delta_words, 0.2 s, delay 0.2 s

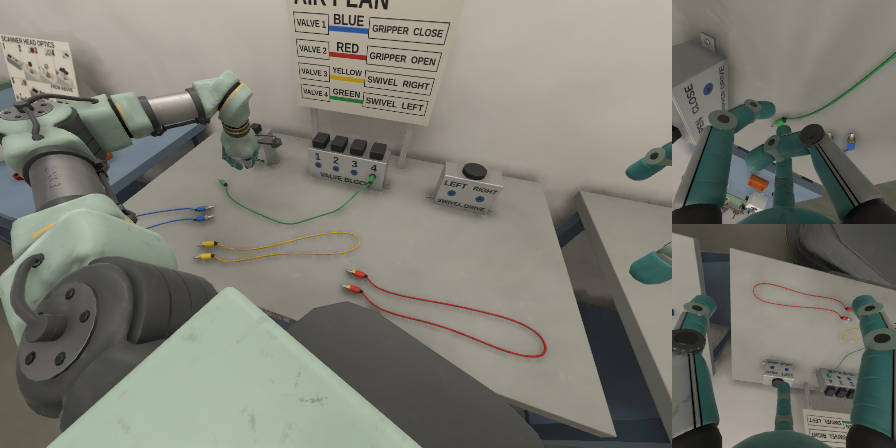R 300 151 121, 0 100 0, -80 0 60, 142, tips 0 -82 147, 71 41 147, -71 41 147. L -260 436 593, -18 94 29, 50 34 -80, 29, tips 0 -28 103, 17 -9 146, -17 -10 146. Base. Head 36 49. Camera 536, 0 76 65, 100 0 0

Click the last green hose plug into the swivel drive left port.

L left 88 down 27 away 21 ccw 13 close 1t500500500i500500500m499500500
